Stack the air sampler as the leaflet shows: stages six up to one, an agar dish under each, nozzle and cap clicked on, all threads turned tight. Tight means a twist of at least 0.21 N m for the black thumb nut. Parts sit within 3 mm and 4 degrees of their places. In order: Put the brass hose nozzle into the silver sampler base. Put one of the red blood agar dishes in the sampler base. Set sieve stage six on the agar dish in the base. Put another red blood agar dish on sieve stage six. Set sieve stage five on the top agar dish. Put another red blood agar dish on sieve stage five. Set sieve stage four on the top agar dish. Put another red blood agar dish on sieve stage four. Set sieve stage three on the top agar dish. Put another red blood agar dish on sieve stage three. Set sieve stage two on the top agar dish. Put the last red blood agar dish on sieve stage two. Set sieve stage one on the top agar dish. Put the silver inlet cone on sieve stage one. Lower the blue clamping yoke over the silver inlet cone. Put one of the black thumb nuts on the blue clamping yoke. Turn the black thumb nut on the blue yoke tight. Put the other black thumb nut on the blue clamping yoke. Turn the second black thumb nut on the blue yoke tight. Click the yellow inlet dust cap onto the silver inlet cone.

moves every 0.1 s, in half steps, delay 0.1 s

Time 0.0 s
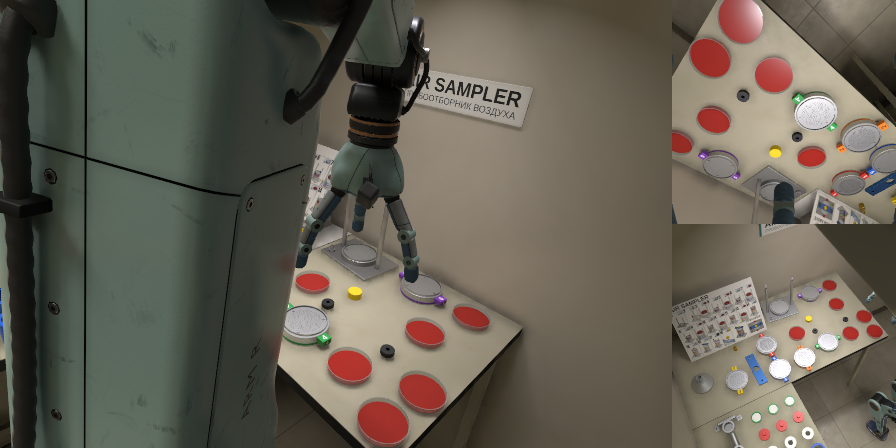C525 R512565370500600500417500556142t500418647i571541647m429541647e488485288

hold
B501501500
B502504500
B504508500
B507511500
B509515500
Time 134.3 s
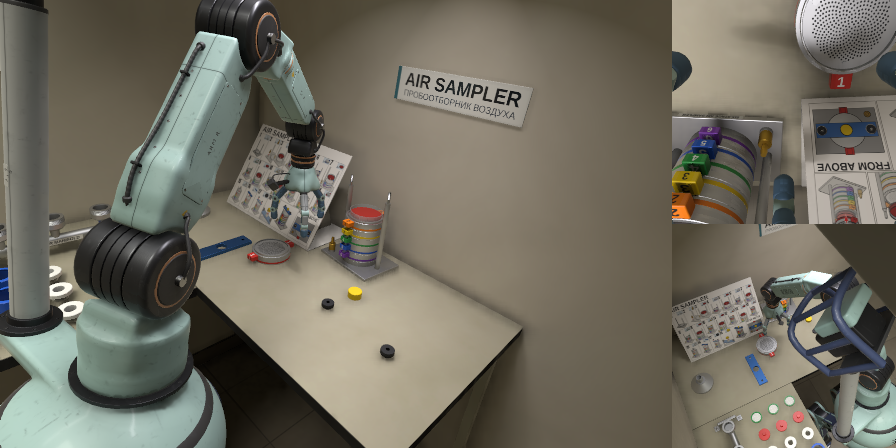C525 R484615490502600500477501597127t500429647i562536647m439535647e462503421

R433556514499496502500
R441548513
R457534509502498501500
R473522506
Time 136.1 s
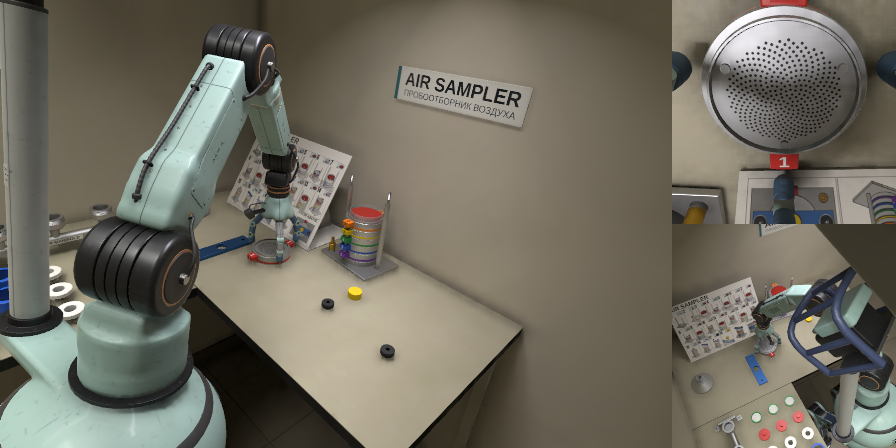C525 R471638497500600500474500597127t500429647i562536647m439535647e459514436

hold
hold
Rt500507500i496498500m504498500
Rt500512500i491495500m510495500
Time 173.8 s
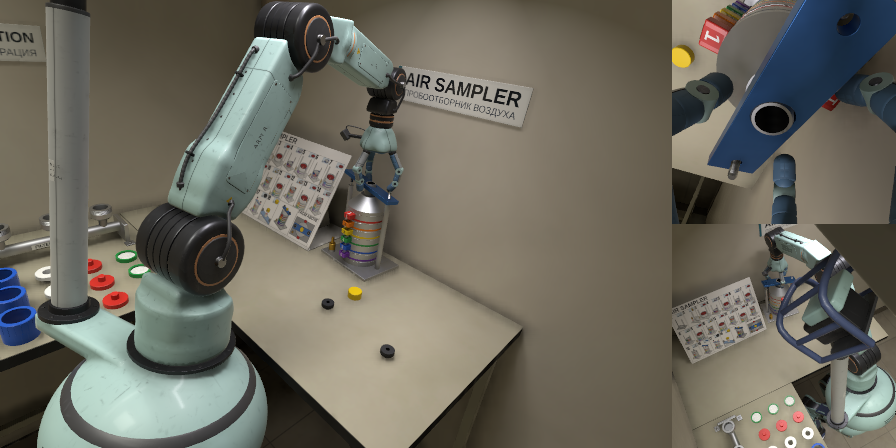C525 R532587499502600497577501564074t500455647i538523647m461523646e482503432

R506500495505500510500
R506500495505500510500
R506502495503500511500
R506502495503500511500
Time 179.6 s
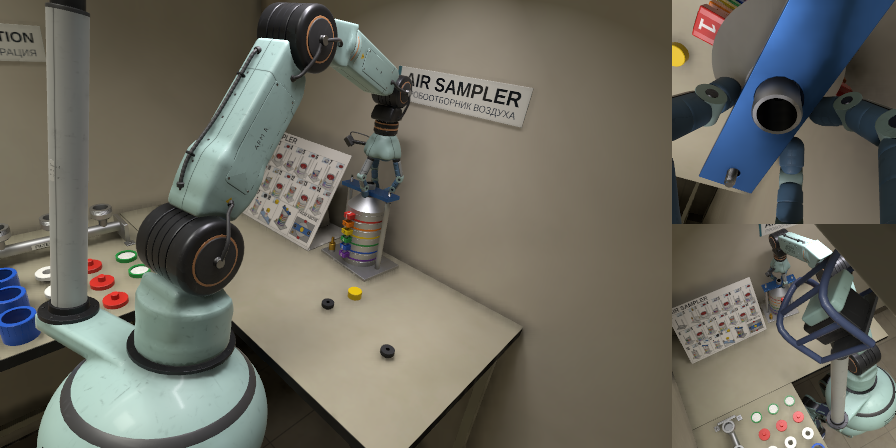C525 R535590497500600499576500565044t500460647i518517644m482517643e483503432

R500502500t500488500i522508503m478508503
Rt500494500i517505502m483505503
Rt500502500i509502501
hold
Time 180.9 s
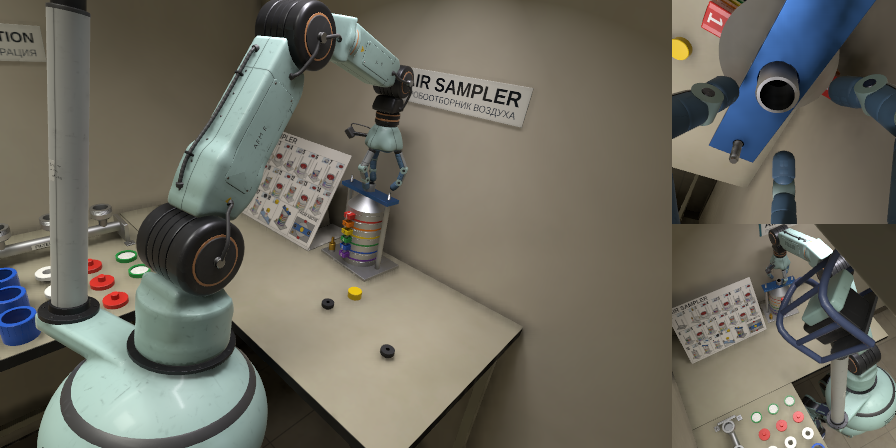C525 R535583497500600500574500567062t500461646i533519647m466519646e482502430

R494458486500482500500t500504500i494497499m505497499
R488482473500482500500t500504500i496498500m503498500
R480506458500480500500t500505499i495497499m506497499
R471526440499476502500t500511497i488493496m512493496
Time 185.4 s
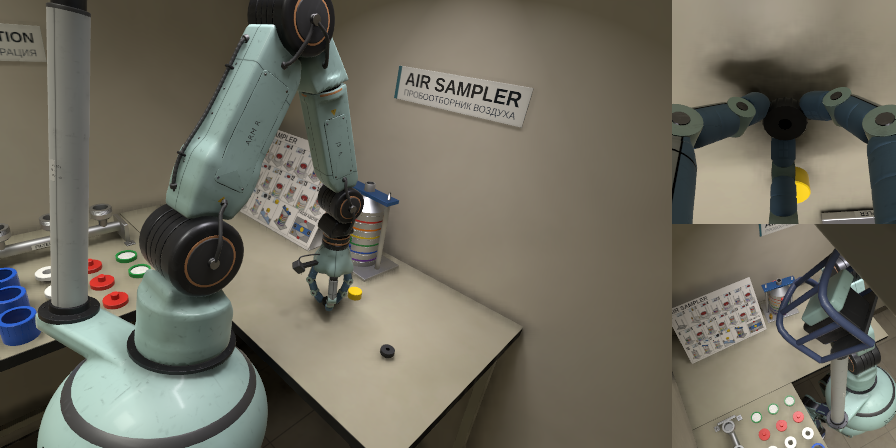C525 R508639441500600500492500600024t500481646i518510646m482510646e481496421

R514440521500486500500
R524430537500476500500
R533422548500468500500
R537416556500464500500
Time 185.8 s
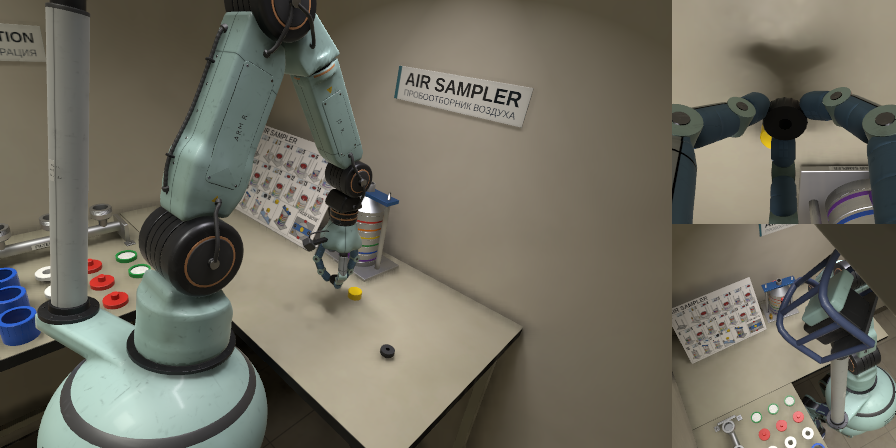C525 R512625447500600500479500598024t500481646i518510646m482510646e474492415

R537418556500464500500
R537418556500464500500
R537418556500466500500
R537418556500466500500
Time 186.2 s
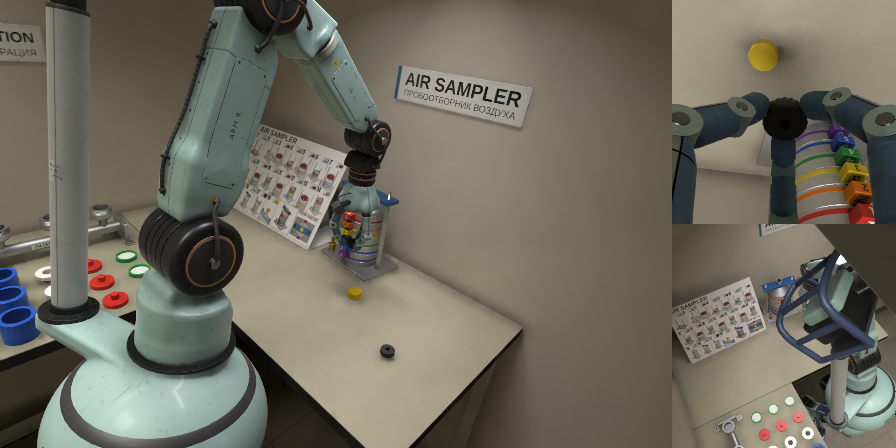C525 R521607459500600500454500589024t500481646i518510646m482510646e471490412

R537418556500464500500
R539418556500464500500
R537422554500466500500
R537426554500466500500
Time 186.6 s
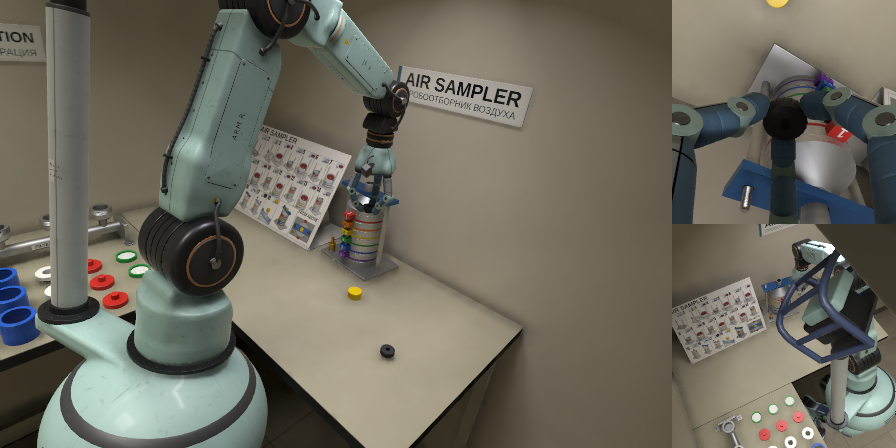C525 R529588471500600500432500573024t500481646i518510646m482510646e472491414

R536436553500470500500
R540460553500478500500
R541484549502486501500
R535504536
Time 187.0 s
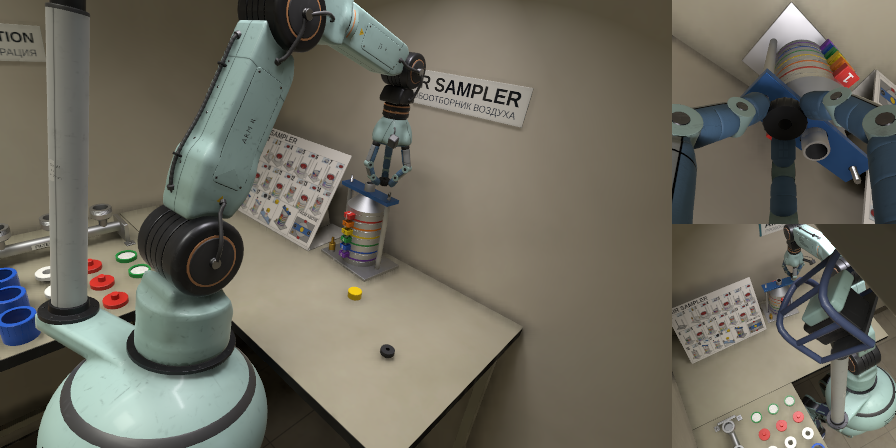C525 R538577482500600499419500558024t500481646i518510646m482510646e478495420

R524510524501498498500
R511506512501500498500
hold
hold
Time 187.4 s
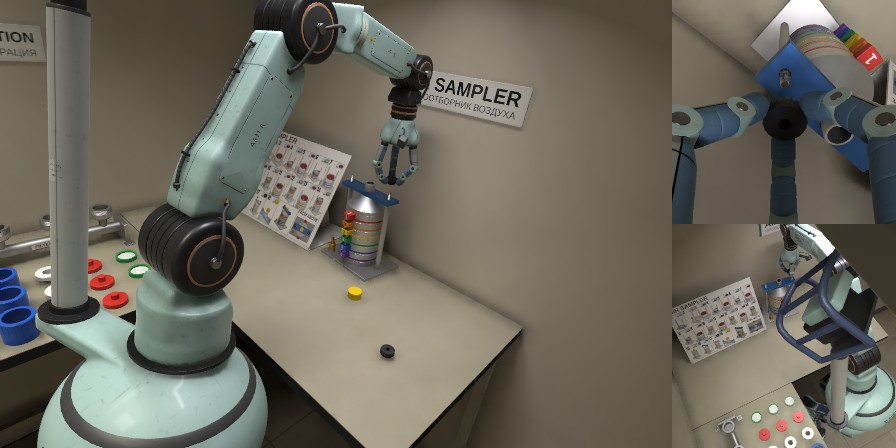C525 R542578487500600500418500557024t500481646i518510646m482510646e483499425

R500502500
hold
hold
R500502500
hold
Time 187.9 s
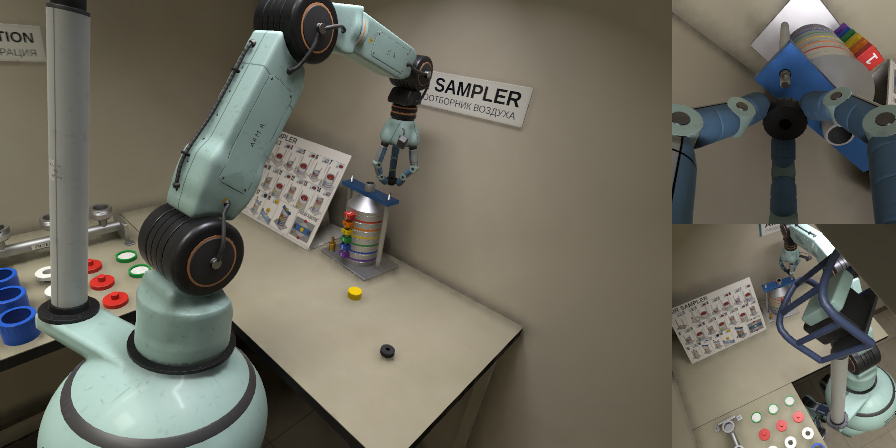C525 R542578487500600500418500557024t500481646i518510646m482510646e483499425

hold
hold
R499504491
R499510483
R499512485
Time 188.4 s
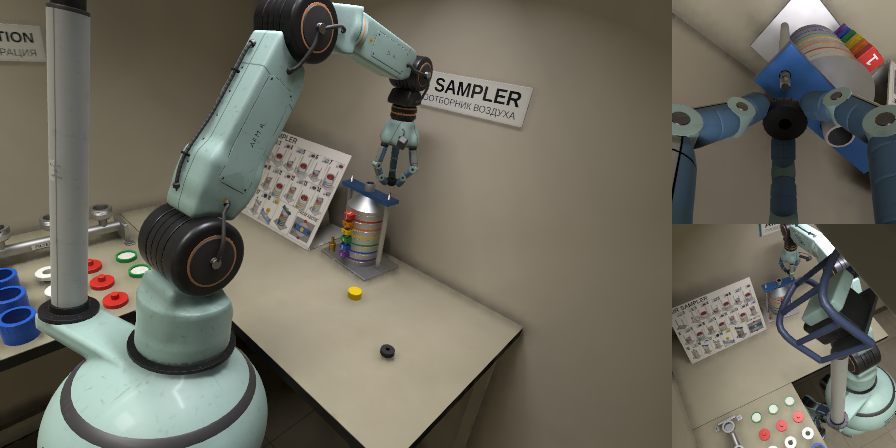C525 R542579486500600500418500557024t500481646i518510646m482510646e482499425

R499512491
R501512496
R501512498i483488490
R500510500
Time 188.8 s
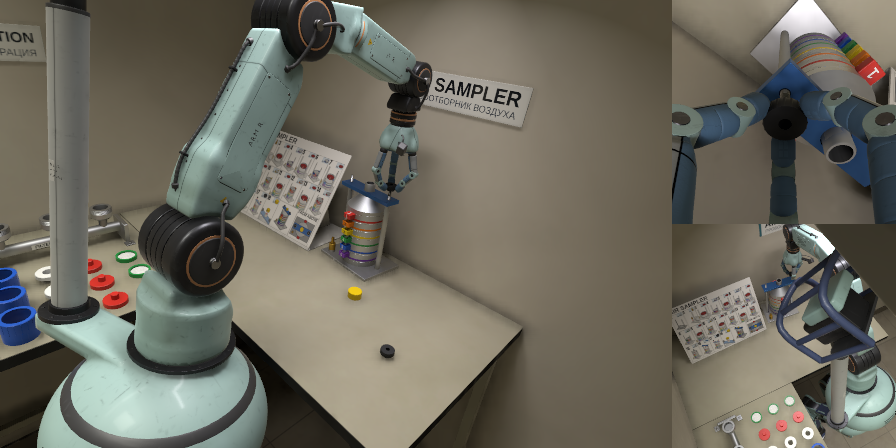C525 R542582484500600500418500557024t500481646i518510646m482510646e482498424

R500510500
hold
R500502500
hold
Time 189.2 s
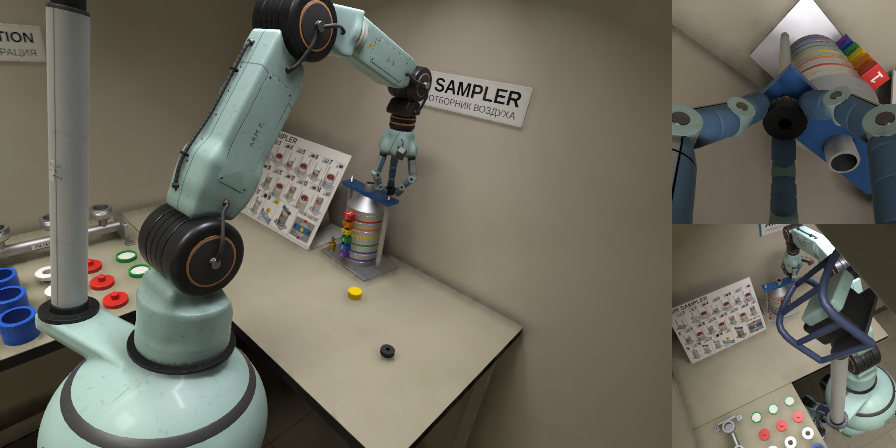C525 R542584484500600500418500557024t500481646i518510646m483510646e482498424

hold
hold
hold
R500498500
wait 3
R500506500
R500510500m518490490
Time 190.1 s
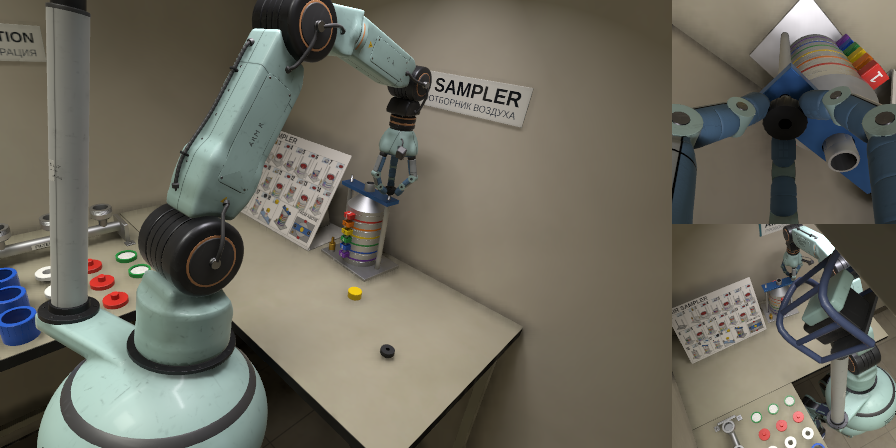C525 R542583484500600500418500557024t500481646i518510646m483510646e482498424

R500514500
R500512500500506500500
R500508500500542500500
R500502500500580500500
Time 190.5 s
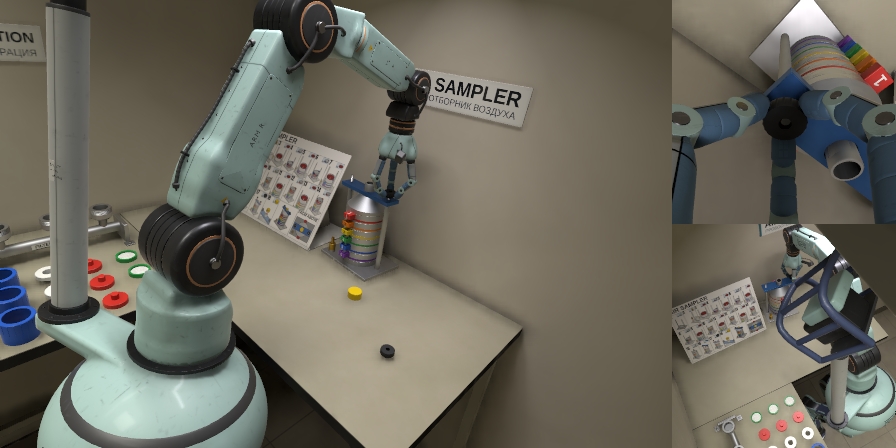C525 R542586484500600500419500559024t500481646i518510646m483510646e483499425

R501500498499598502500i481490489
R500502500499602502500
R500500500500602500500
R500500500500602500500
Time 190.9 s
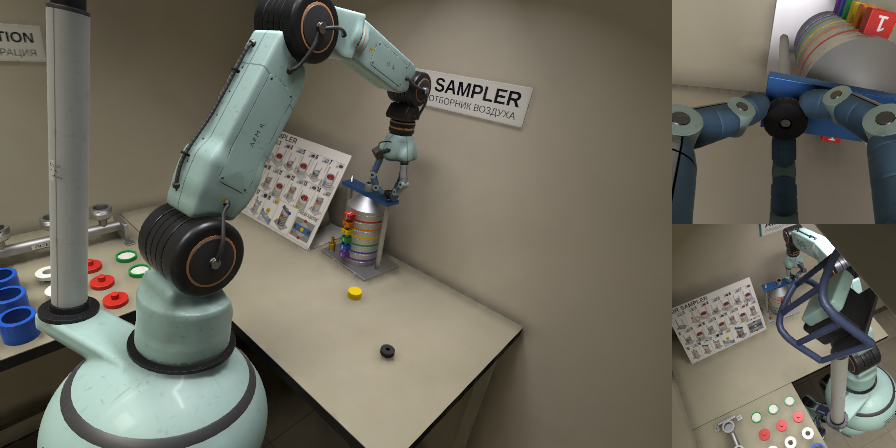C525 R542586484500600500473500596024t500481646i518509646m483510646e483499425

R502500501500602500500
R502500501500604500500
R500500500500602500500
R500500500500602500500i481491490m517490491
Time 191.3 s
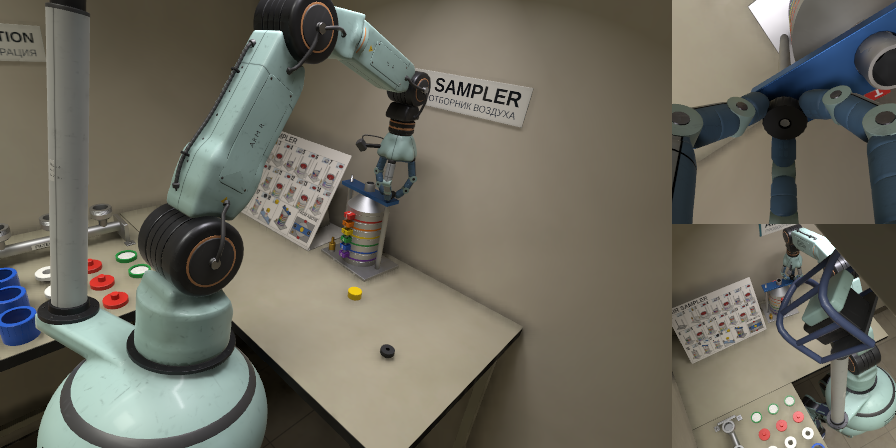C525 R542586484500600500547500588024t500481646i518509645m483510646e483499425

R502502501500602500500
R502500501500602500500
R502500501502604501500
R502502501502602501500
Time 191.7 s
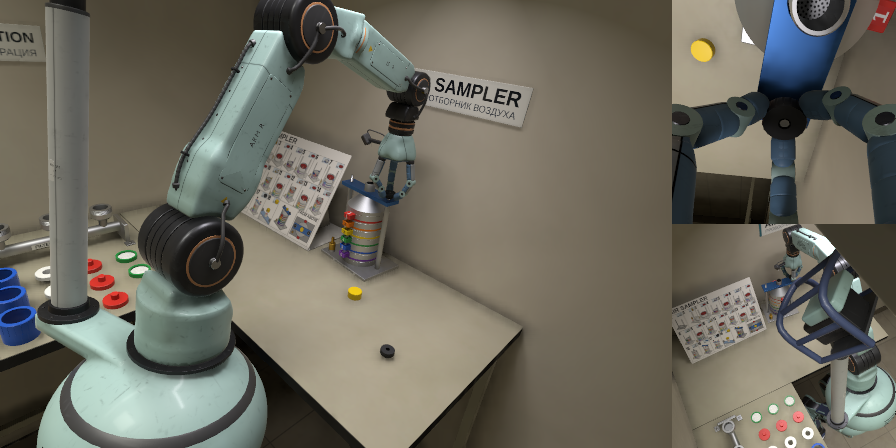C525 R541586484500600500595500531024t500481646i518510645m483509646e483499425

R502500501500604500500
R502500501500602500500
R502502501500602500500
R502500501500594500500
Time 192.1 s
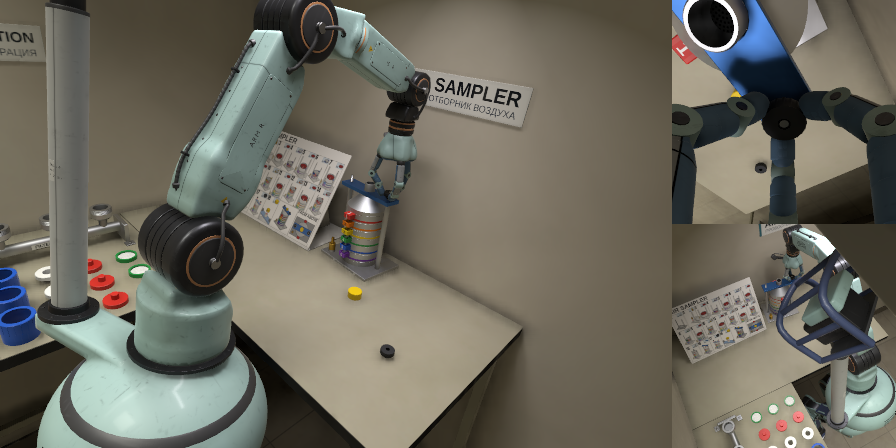C525 R541586484500600500594500465024t500480646i517510645m482509646e483499425

R502500501500560500500
R503500499500522500500
Ri483489490m518490490
hold
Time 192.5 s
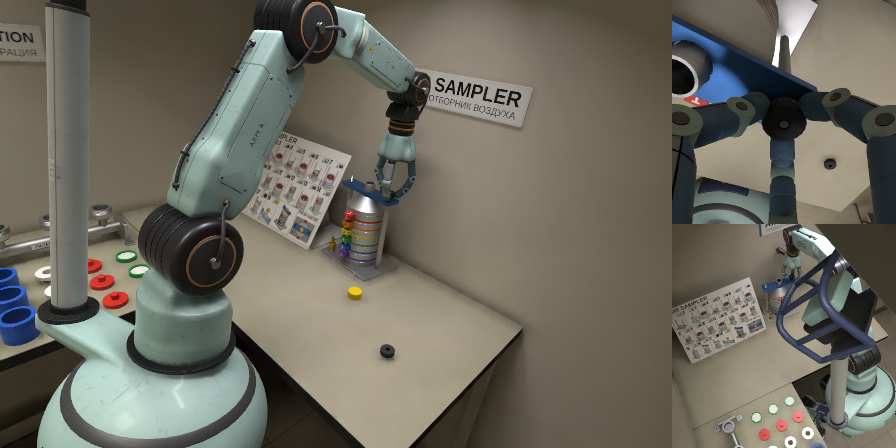C525 R541586484500600500561500421024t500480646i517510645m482509646e483499425

Rt500511495i487492493m514493493
Rt500504498i495497498m505498498
Rt500499500i501501500m499501500
Rt500497500i503502500m497502500
R500502500t500496500i504503500m496503500
Rt500494500i506504500m495504500
Rt500494500i505503501
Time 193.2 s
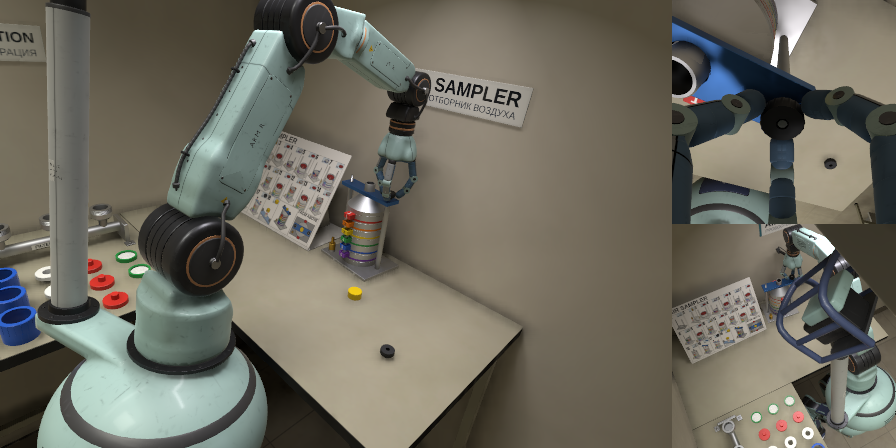C525 R542586484500600500561500421030t500477646i520511645m479510646e483499425

Rt500497500
R500500500500492500500
R500500500500458500500m500501500
R500498500500420500500
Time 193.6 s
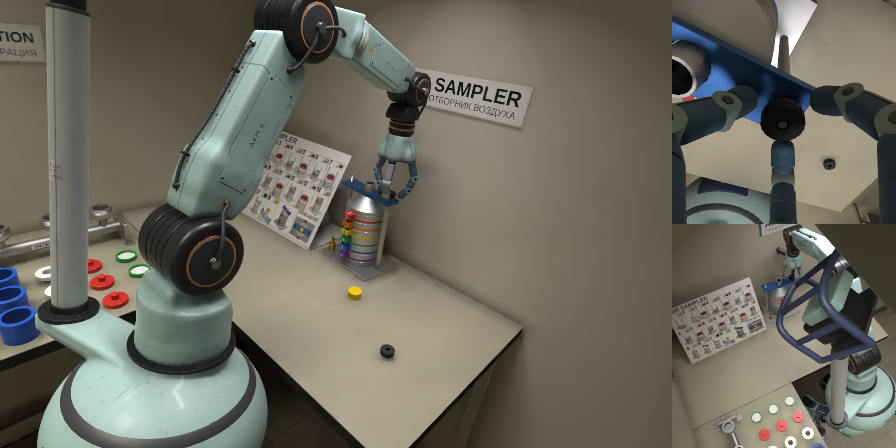C525 R542586484500600500563500423041t500472646i524514646m475513646e483499425

R500498500500400500500
R500500500500398500500
R500500500500400500500
R500500500500398500500
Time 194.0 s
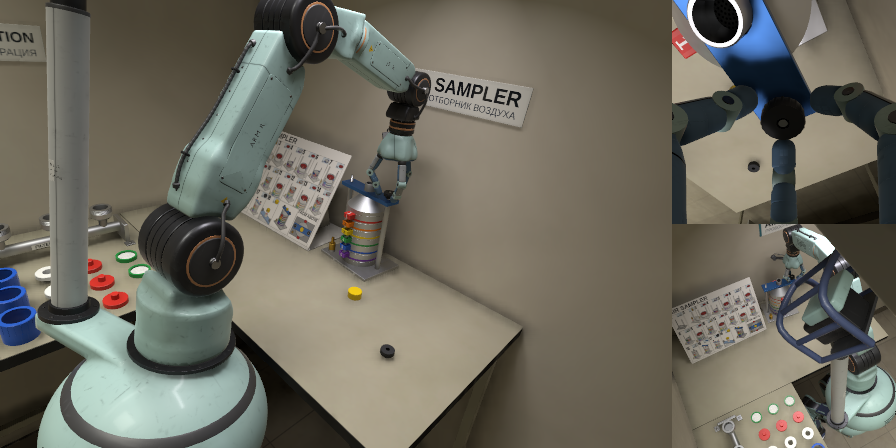C525 R542586484500600500598500480041t500472646i524514646m475514646e483499425

R500498500500396500500
R500500500500396500500
R500500500500398500500
R500500500500398500500
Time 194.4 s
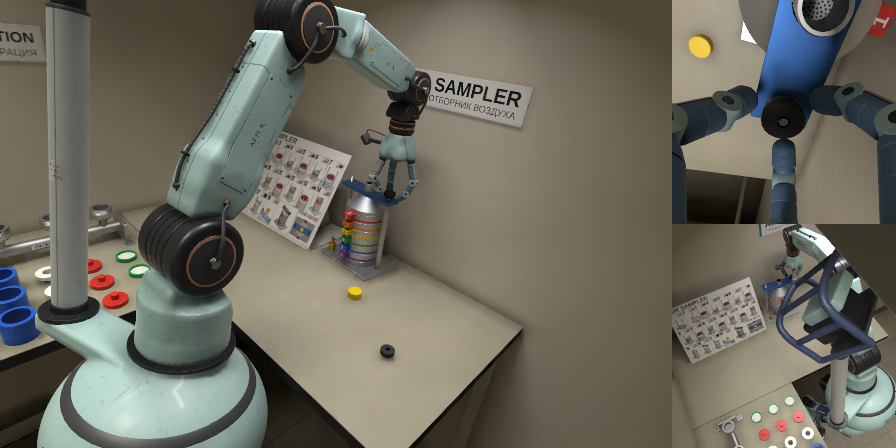C525 R542586484500600500585500553041t500472646i524514646m475514646e483499425

R500498500501396498500
R500498500501398498500
R500500500500398500500
R502500501500398500500
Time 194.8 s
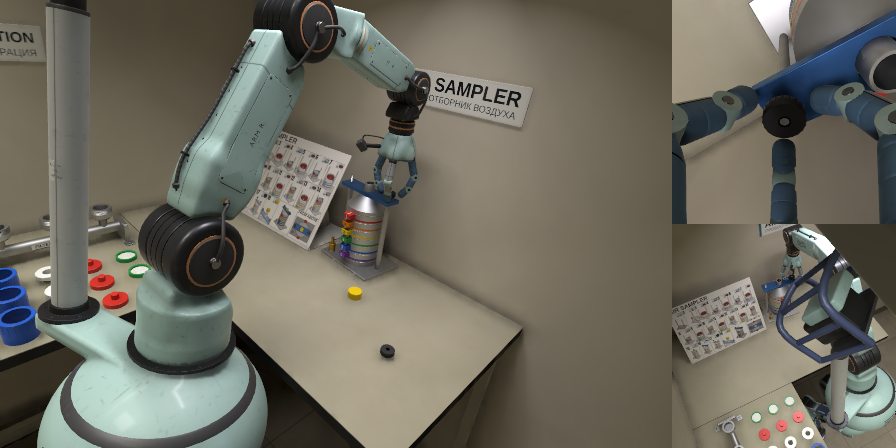C525 R542586484500600500524500597041t500472646i524514646m475514646e483499424

R500500500500396500500
R500498500500398500500
R500498500500398500500
R500500500500398500500
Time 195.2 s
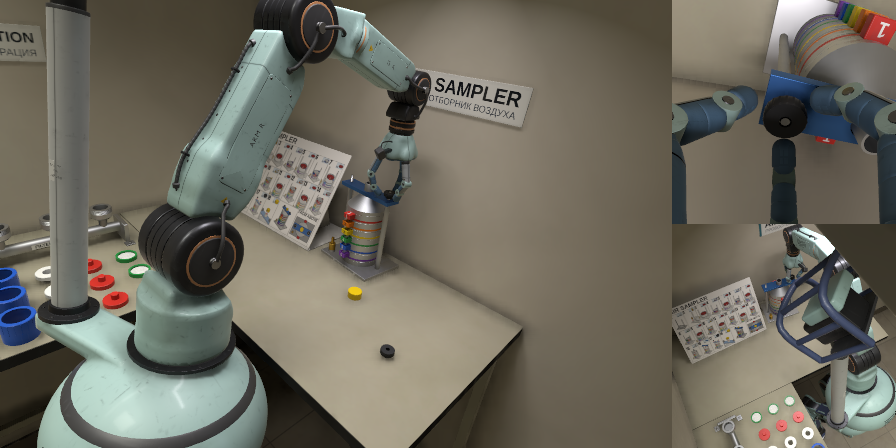C525 R542586484500600500449500586041t500472646i524514646m475514646e483499425

R500500500501398498500
R500500500501398498500
R500500500498398499500
R500500500498398499500
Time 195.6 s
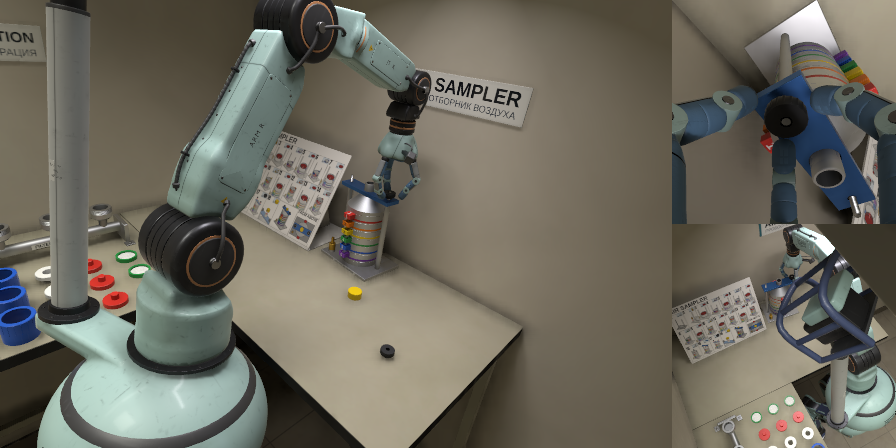C525 R542586484500600500404500527041t500472646i524514646m475514646e483499424

R500500500500396500500
R500498500502404501500
R500498500500440500500
hold
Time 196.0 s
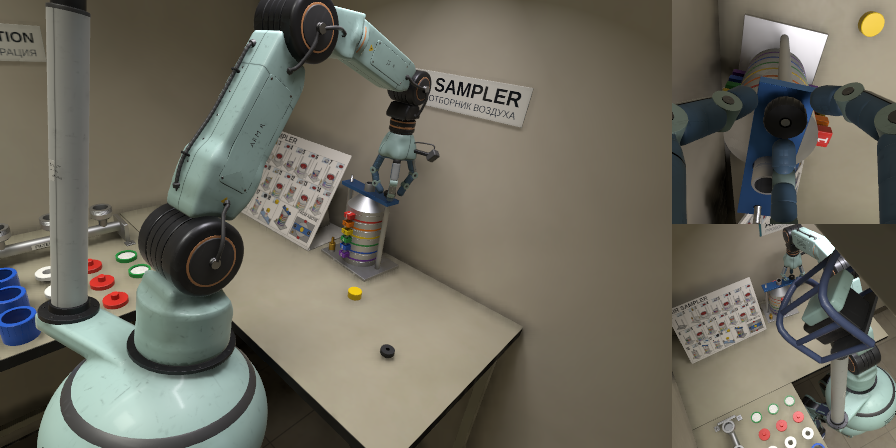C525 R542585484500600500411500454041t500472646i524514646m475514646e483499425

hold
Rt500505500i495497500m505497500
Rt500511500i490494500m510494500
Rt500511500i490494500
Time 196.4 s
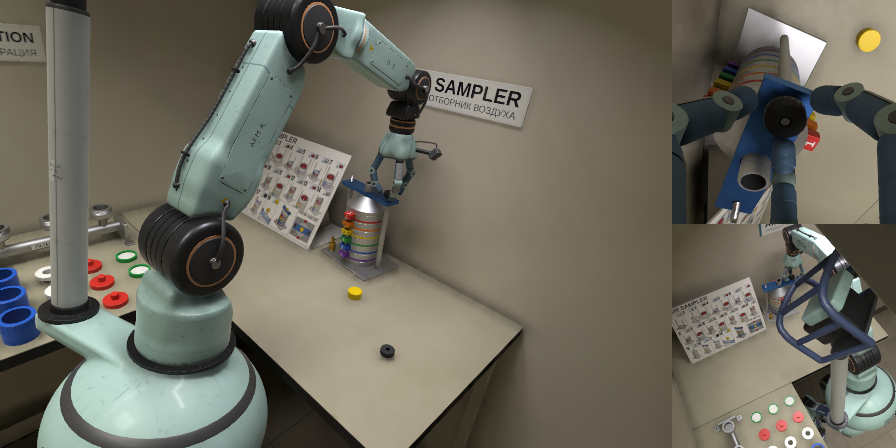C525 R542585484500600500416500446039t500473646i524514646m476514646e483499425

Rt500502499i496497498m504498498
Rt500506496i489494493m511494493
Rt500513493i481489488m519489488
R500500500500506500500t500516492i479488487m522488487
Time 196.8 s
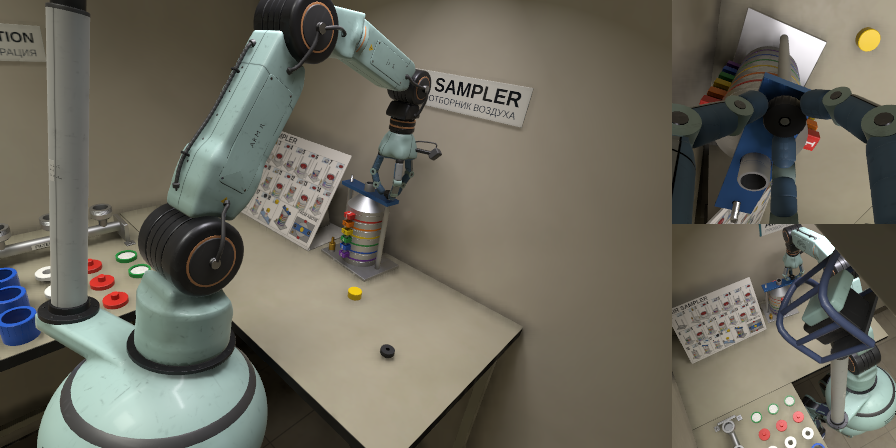C525 R542585484500600500416500446026t500479646i518510646m481511646e483499425

R500498500500542500500i480489488m521488488
R500498500500582500500t500514493
R500498500500598500500i479490488
R500498500500600500500t500516492i477488486m522487486
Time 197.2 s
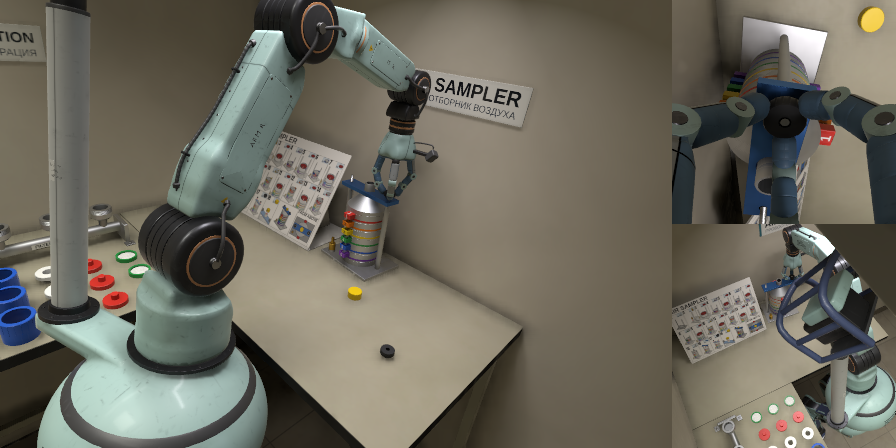C525 R542586484500600500403500475024t500481645i518509645m482510645e483499425

R500500500500604500500t500517491i476488485m523486485
R500500500500604500500
R502498501500602500500m523486486
R502498501500604500500
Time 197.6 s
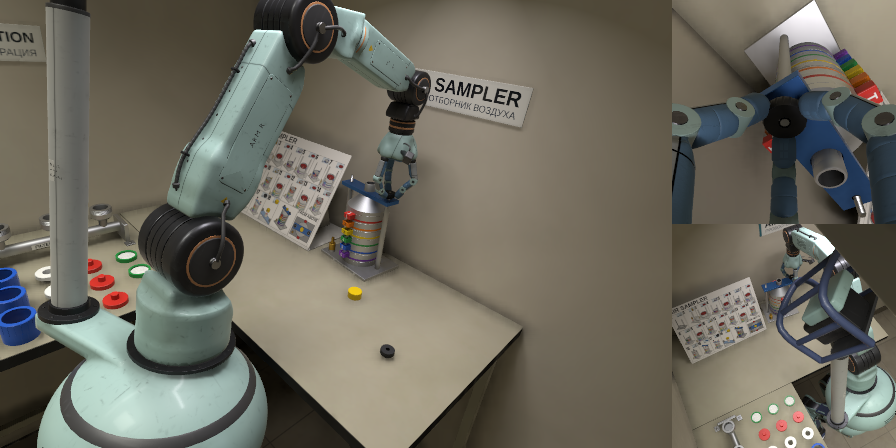C525 R542586484500600500412500548023t500481645i517510645m482510645e483499425

R502500501500602500500
R502500501500600500500
R502498501500602500500
R502500501500604500500
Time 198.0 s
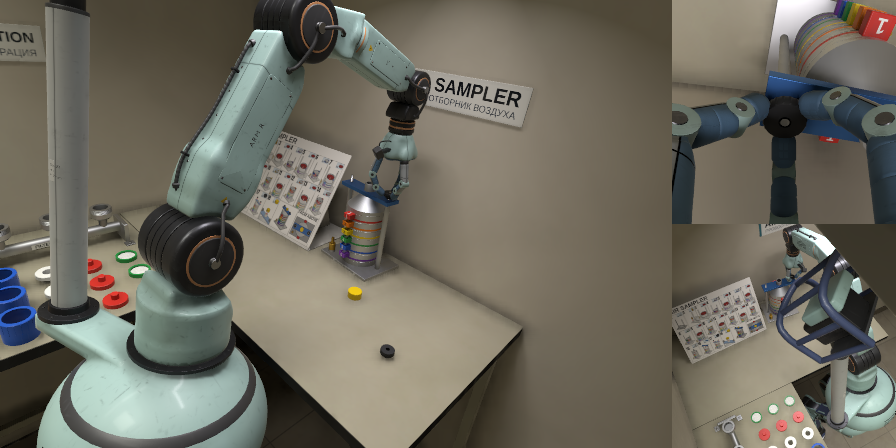C525 R541586484500600500471500596023t500481645i517510645m483510645e483499425

R502500501500604500500
R502500501500604500500
R502500501500602500500
R502500501500604500500
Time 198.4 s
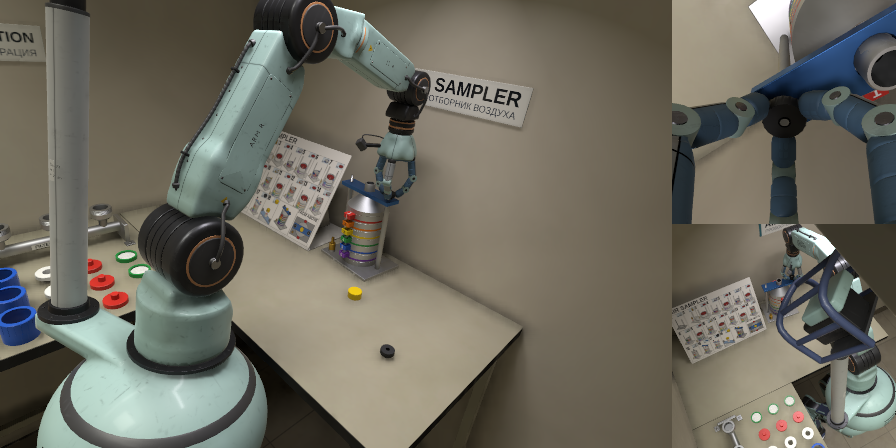C525 R541586484500600500546500589023t500481645i517509645m483510645e483499425

R502500501500602500500
R502500501500602500500
R503500499500602500500
R503500499500604500500
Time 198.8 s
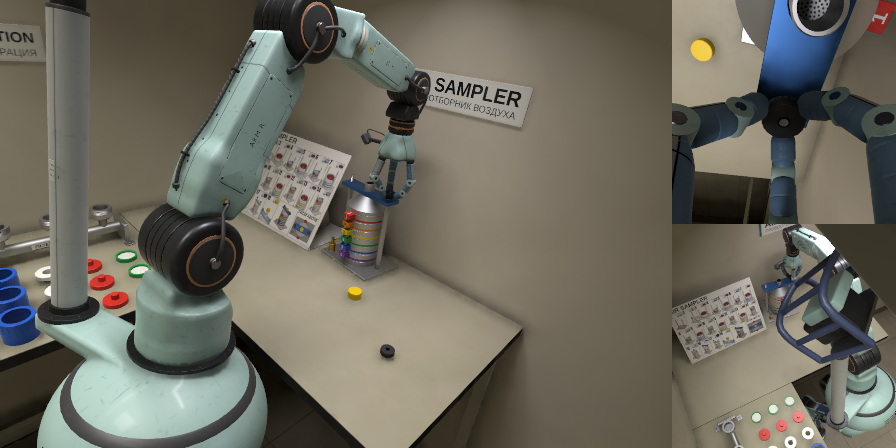C525 R541586484500600500595500532023t500480645i517509645m482509645e483499425

R503500499500602500500
R503500499500602500500
R503500499500604500500
R503500499500594500500
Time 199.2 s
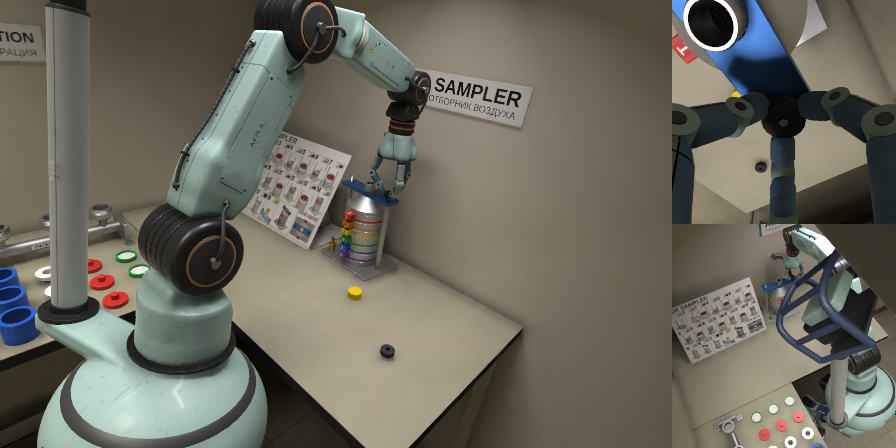C525 R541586484500600500590500456023t500480645i517509645m482509645e483499425

R503500499500558500500
hold
hold
hold
